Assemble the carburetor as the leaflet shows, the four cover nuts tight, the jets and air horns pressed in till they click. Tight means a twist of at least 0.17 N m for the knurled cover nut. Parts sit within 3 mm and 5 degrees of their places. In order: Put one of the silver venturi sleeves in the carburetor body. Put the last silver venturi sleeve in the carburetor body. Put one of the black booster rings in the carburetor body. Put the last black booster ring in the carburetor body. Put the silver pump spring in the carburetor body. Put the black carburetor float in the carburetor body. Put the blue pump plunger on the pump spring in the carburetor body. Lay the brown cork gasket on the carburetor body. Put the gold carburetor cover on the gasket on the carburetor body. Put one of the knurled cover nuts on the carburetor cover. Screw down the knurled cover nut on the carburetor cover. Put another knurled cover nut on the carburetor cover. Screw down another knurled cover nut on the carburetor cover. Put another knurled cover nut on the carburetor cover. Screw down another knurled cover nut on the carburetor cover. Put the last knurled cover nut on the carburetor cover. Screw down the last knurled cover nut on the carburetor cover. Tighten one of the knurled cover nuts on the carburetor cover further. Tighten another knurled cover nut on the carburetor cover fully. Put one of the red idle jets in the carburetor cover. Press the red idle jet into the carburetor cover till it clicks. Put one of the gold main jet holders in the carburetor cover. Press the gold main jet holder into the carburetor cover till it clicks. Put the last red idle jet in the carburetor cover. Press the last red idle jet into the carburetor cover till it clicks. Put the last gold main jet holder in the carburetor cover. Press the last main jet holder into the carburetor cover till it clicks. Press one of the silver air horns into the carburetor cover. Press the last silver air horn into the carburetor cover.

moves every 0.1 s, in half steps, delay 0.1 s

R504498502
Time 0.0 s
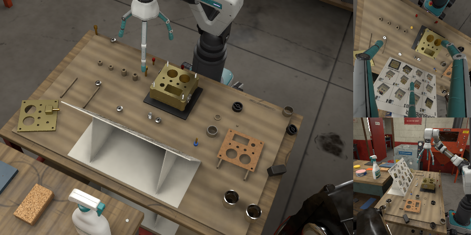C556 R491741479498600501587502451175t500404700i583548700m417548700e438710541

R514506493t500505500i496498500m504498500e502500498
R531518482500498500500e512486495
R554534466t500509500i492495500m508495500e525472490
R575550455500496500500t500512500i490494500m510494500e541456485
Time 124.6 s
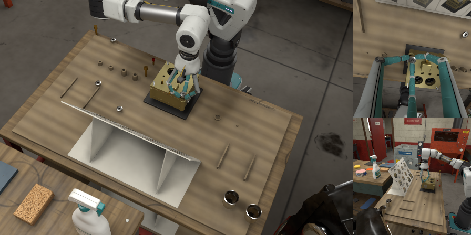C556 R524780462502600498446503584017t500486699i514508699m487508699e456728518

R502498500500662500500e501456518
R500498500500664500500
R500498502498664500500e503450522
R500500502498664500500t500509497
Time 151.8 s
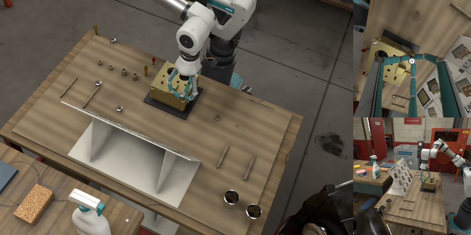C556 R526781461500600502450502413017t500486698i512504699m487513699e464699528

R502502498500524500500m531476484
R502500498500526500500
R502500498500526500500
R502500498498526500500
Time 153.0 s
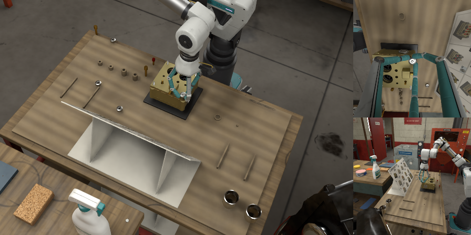C556 R525781460501600502419502441017t500486698i512499698m493517698e467695530

R502498498498524500500
R500498500498526500500
R500498500498526500500
R502498500500526500500
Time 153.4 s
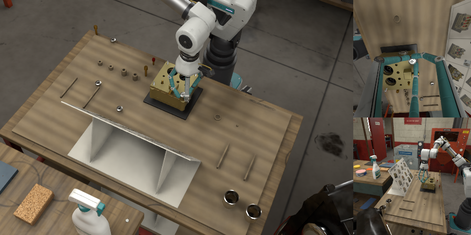C556 R525782460502600501412502453016t500486698i511497697m495517698e468692531

R502498500500524500500
R500498498500524500500
R500498498500524502500
R500498498500526502500
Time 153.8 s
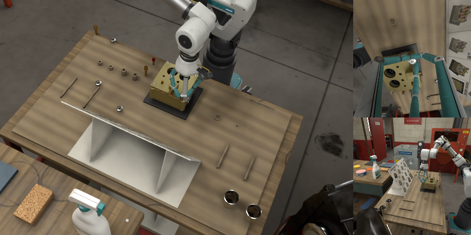C556 R525782460502600501406502465016t500486698i510495697m498518697e469691531

R500496498500526502500
R500496498500526500500
R500496500498524500500
R500496500498524500500e508490503
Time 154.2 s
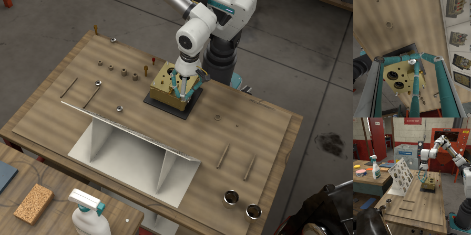C556 R525782460502600501402502479015t500486698i509494696m500518697e471690532

hold
Rt500525491
hold
hold
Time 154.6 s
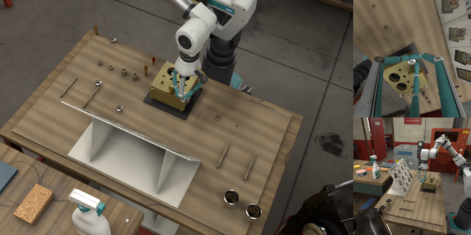C556 R525782460502600500401502486014t500486698i509494696m501517696e472689532

hold
R502496504500462502500t500523492i477493490m515475490
R500496504500422502500t500513496i489500496m503482496e473534486
R500494506502382502500t500500501i504508502m488490502
R499494508502358502500t500497501i508511503m484493503e457556481
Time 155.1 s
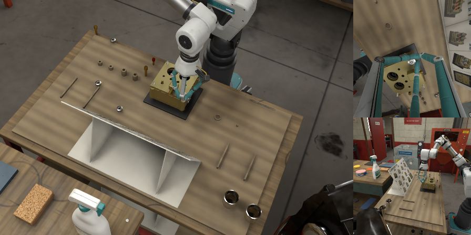C556 R525782459501600501407502464014t500486698i509494696m501516696e469692531

R497496510502346502500t500493501i514515504m482495503e455562481
R497496514502342502500t500495500i508511502m487501502e459562481
R499498510502348500500i502506500m489498501e463558482
R500498502502362500500m496498500
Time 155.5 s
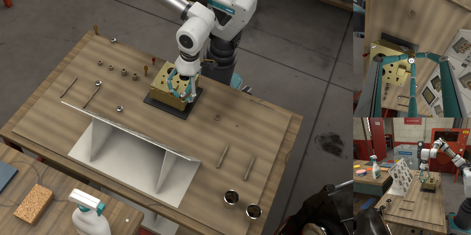C556 R525781461500600502462501407030t500479700i520511700m484513700e462701528

R504498500500402500500m499497500
R504498500m501499500
hold
hold
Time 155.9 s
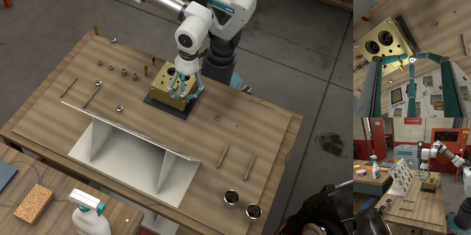C556 R525781461499600501513502401030t500479700i519511699m481510700e460705527

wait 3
R504500502
Rt500503500i498499500m503499500
Rt500505500i493496500m505498500
Rt500505500i492495500m505498500
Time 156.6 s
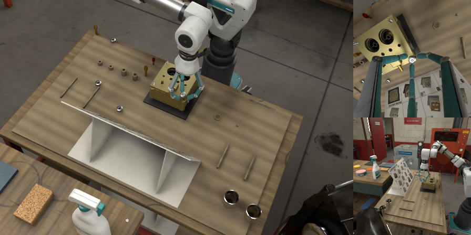C556 R526781461499600501514502401027t500480700i518510699m483510700e460706527

Rt500505500i496498500m505497500
Rt500506500i501500500m505497500
Rt500504498i495497498m505497498
R504500500t500508497i490494496m510494496
Rt500510496i487492495m513492494
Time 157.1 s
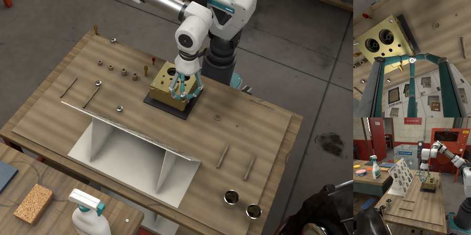C556 R526781461499600502514502401020t500483700i514508700m485509700e460706527

Rt500507498i491495497m509495497
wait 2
Rt500511496i487492495m514492494
Rt500514495i483490493m518490493
R502498500500506502500t500515495i482489493m519489492
R502498500502512502500m520489492
R502498500500518500500t500517494i480487492m522488491
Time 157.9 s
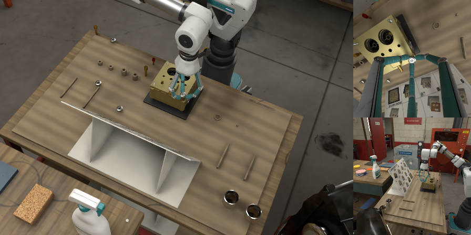C556 R526781461499600502513502401019t500484699i512509699m485508700e460705526

R502498500500522500500t500519493i477485490m525486489
R502498502500522500500t500521492i475484488m526485488
R504498502500522500500i474484488m526485488
R504498500500522500500t500521492m527484488
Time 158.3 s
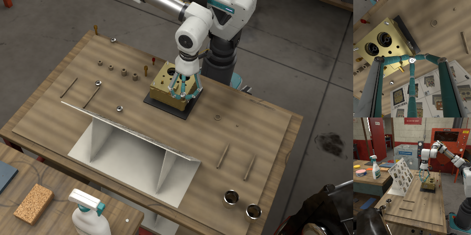C556 R526781461499600502501502400018t500484699i513508699m486509699e461705527

R504498502500522500500i473484488
R504498502500522500500t500524491i470482486m529482486e504488506
R504498502500522500500t500526490i468481484m531480484
R504498500500522500500
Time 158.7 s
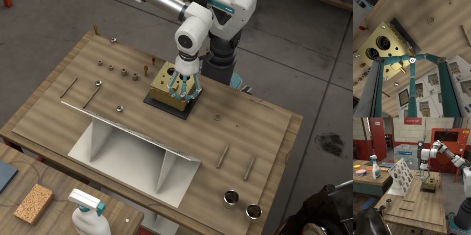C556 R525782461499600502489502401018t500485699i514507699m487509699e461703527

R504498500500524500500
R504498500500524500500
R504498500500522500500
R506498500500522502500
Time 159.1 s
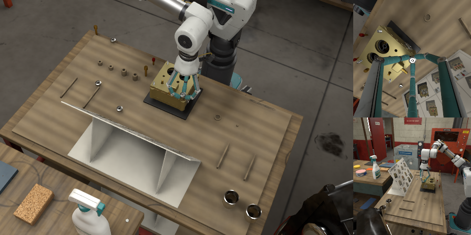C556 R525781461500600502477502403016t500487698i514506699m488509699e462701528

R506498500500522500500i466483484
R508498499500522502500
R506498500500522500500
R506500500500522500500m529480485
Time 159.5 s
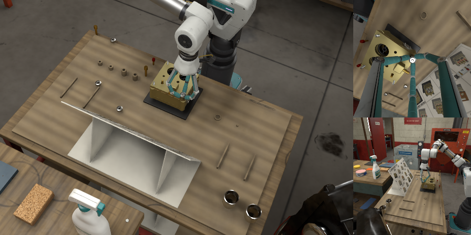C556 R525781461500600502465502406014t500488697i514505699m490509698e463700528

R504498500498524500500
R506498500498524500500
R506498500500524500500i465486484m526479486
R506498498500522500500m526478486
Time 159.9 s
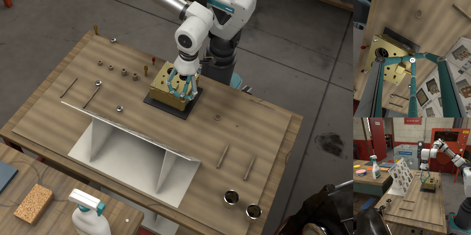C556 R525781461500600502454502411014t500488697i515504699m491511698e464699529

R506498498500522500500
R506498498500522500500t500522491i465487484m525477485
R504498500500522500500
R504498498500522500500m525476485e504490506
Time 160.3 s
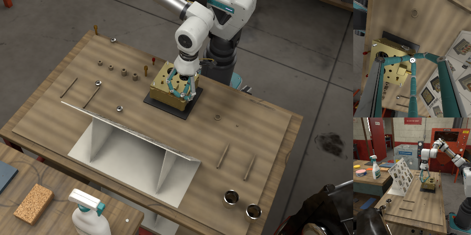C556 R525781461500600502444502417015t500487698i515504699m491511698e464698529

R504498500498524500500
R504498500498524500500
R504498500498524500500
R504498498500522500500i465487485m524475486
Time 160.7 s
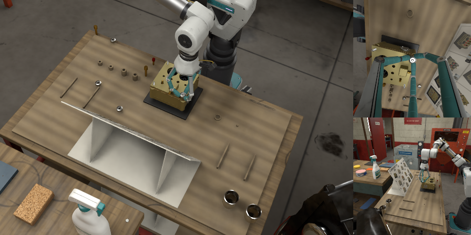C556 R525781461501600502434502425016t500487698i515504699m490510698e465696530

R504498498500522500500
R504498498500522500500
R504498498500522500500
R504498498500516500500
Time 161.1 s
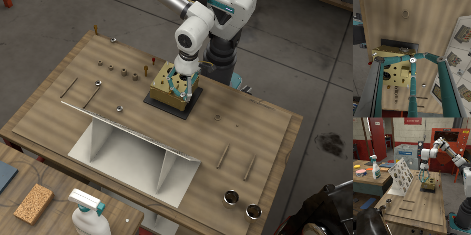C556 R525781461501600502425502433016t500486698i515504699m490510698e466695530

Rm524474486
hold
Rm523473486
hold
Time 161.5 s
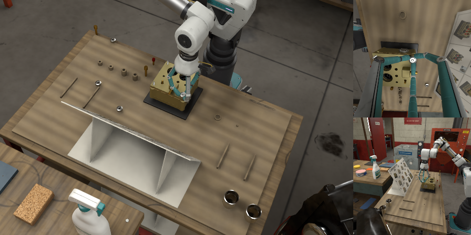C556 R525781461501600502422502438016t500486698i514504699m490510699e466695530

hold
R504498500500502500500t500512496i482494494m513487494
R502498500500496500500t500501500i501500500m501500500
R502498502500460500500t500499500i501501500m500501500
R502498500500418500500t500499500i502501500m499500500e477534489
R502498500500384500500t500499500m499500500
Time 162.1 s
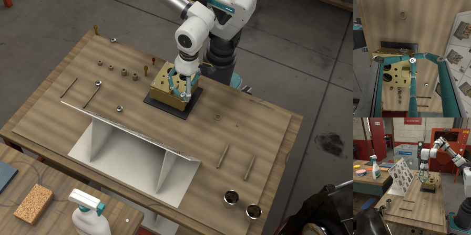C556 R525781461501600502429502430020t500484698i516505700m488512699e465697530

R502498500500368502500t500498500i502501500m499501500e473548482
R502498500500362502500t500500499m500501499
R504498502500366502500t500497501i495501500m500496500
R504500500500402500500i493500500m501495501
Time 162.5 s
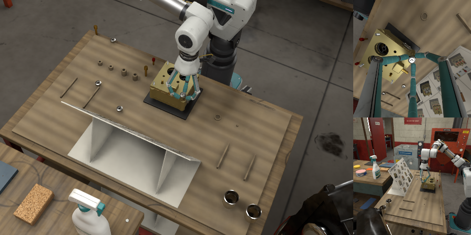C556 R526781461499600502491502400023t500482698i518506700m487512699e461704527

R502500500500442500500t500497502m498498501
Rt500502499i495498498m503497498
Rt500509497i489494495m510494495
Rt500513495i483491492m516490493
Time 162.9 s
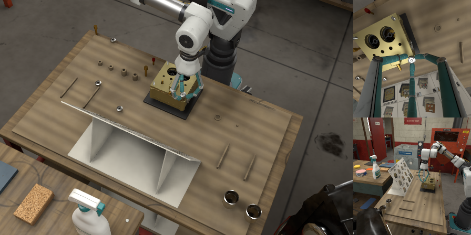C556 R526781461498600502525502403020t500481699i513507700m486508699e460707525

Rt500510497i486492494m513492495
R502498500t500507498i489494495m510494496
hold
Rt500510497i485492494m514492495
Rt500516495i477488490m521487491
Rt500518494i476487489m523486490
R502498500500506500500i475486489m524486490
R502498500500514500500t500521493i472485487m527484488e504492502
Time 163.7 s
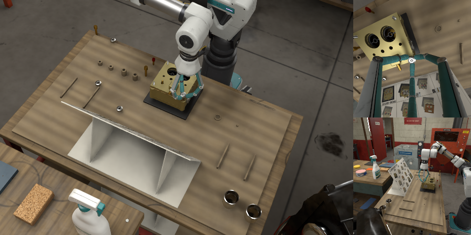C556 R526781461498600502525502403018t500483698i512506699m487508698e460707525

R502498500500520500500t500522492i470484485m528483486
R502498500500522500500t500515495i478489491m520487491
R502498500500522500500t500509498i486494495m511491496
R502498500500522500500
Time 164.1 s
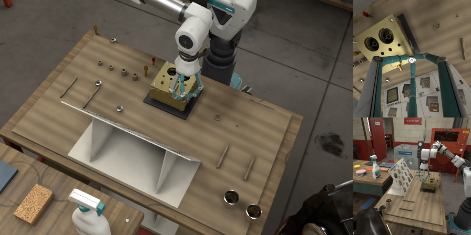C556 R526781461499600502514502401018t500482698i514504699m489510698e460706526

R502498500500522500500
R502498500500524500500
R502498500500524500500
R502498502500524500500
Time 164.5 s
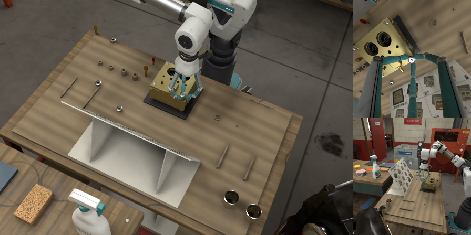C556 R526781461499600502501502400018t500482699i514504699m490510698e461705526

R502498502500522502500t500510497i484494494m510490495
R502498502500522502500m511490495
R502498502500522502500t500512496i481493493m514487493
R502498502500522500500t500514495i477491491m516485492
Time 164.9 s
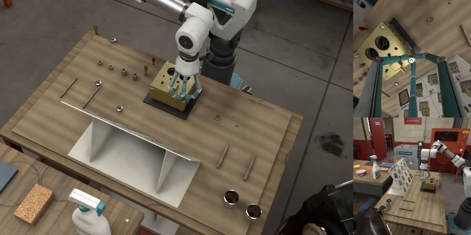C556 R526781460499600502489502401017t500483698i514503699m491511698e461704527

R502498502500522500500t500515494i476491490m517483491
R502498502500524500500t500518493i473490488m519481489e504492504
R502498500500524500500t500520493i470489487m522479488
R502496500500524500500t500521492i467488485m522477487
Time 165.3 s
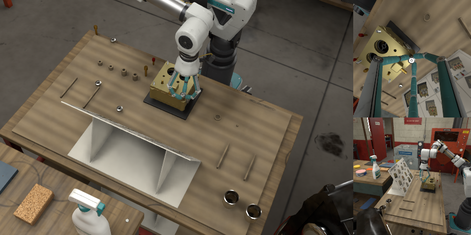C556 R525782460500600503476502403016t500484697i514502698m493512697e462702527

R502496500500522500500i467489485m521476487
R500496500498522500500m520475487
R500496502500522502500i470489486m523478487
R498496502500524502500
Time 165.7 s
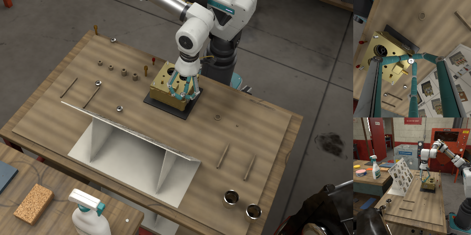C556 R526781460500600502465502406016t500483698i511500698m493514698e463701528

R498496502500524500500
R498498502500522500500
R498498502500522500500t500522492
R498498502500522502500
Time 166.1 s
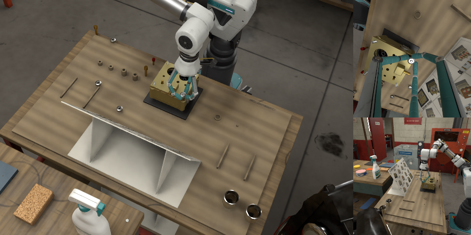C556 R526782460501600502453502412016t500483697i512498698m496515697e463700528

R498498502500522502500e504490506
R498496502498522500500
R498496502498522500500
R498496500500522500500
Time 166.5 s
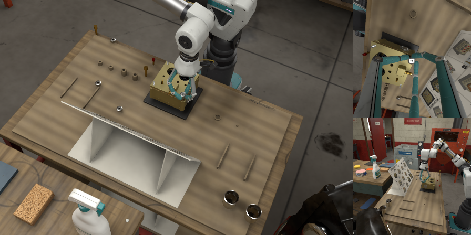C556 R525782460501600502443502418017t500483697i513497697m499515696e464698529

R498496500500524502500
R498496500500524502500
R498496500500524502500
R498496500498522500500
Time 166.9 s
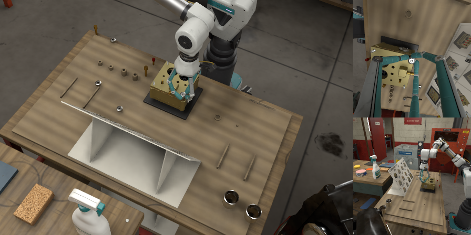C556 R525782460501600502433502426017t500483697i512495697m502515696e465697530

R498496500498522500500
R498496500498522500500
R498496500500522502500
R498496502500522502500
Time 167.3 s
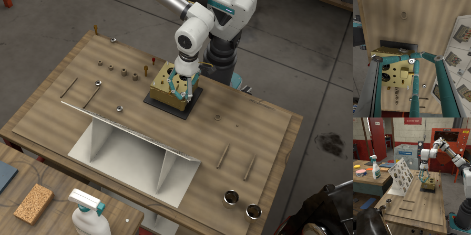C556 R525782460501600502424502435016t500483697i511494697m503514695e465696530

hold
hold
hold
Rm511477491
